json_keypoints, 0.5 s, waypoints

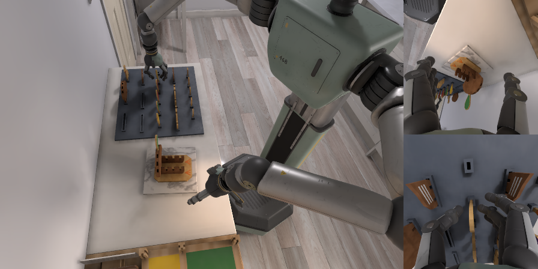R 354 -630 62, -5 3 -100, -90 43 6, 27, tips 0 -24 145, 23 35 147, 0 21 146, -23 34 147. L 503 84 184, 10 -41 -91, 97 24 0, 126, tips 0 76 145, 23 -74 147, 0 -74 147, -23 -74 147. Base. Camera 725 344 954, -34 -48 -81, -84 53 4
{"right": {"points": [359.6, -633.3, 182.1, 375.0, -640.4, 61.0, 332.1, -620.2, 63.6], "thumb": [0.0, -24.2, 144.9], "index": [23.0, 35.0, 147.0], "middle": [0.0, 21.0, 146.3], "ring": [-23.0, 34.4, 146.8]}, "left": {"points": [491.0, 133.5, 292.7, 574.2, 101.7, 184.0, 432.4, 66.5, 184.1], "thumb": [0.0, 75.7, 144.9], "index": [23.0, -74.1, 146.5], "middle": [0.0, -74.1, 146.5], "ring": [-23.0, -74.1, 146.5]}, "base": [0.0, 0.0, 0.000]}

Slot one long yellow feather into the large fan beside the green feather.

{"right": {"points": [357.5, -630.8, 183.4, 373.3, -638.0, 62.2, 329.8, -617.6, 64.9], "thumb": [0.0, -24.9, 144.6], "index": [23.0, 34.7, 146.9], "middle": [0.0, 21.3, 146.4], "ring": [-23.0, 34.1, 146.8]}, "left": {"points": [490.8, 133.6, 292.7, 574.0, 101.7, 184.0, 432.2, 66.5, 184.1]}}
